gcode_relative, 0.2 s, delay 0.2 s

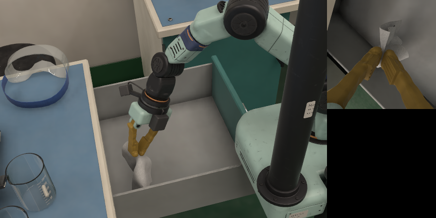R 176 377 145, -16 43 -89, 31 -83 -46, 2. Camera -449 408 889, 70 -11 -71, -23 -97 -7

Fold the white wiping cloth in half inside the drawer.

G91 G1 X3.7 Y-3.5 Z-3.7 A0.7 B0.3 C-0.2 S5.5
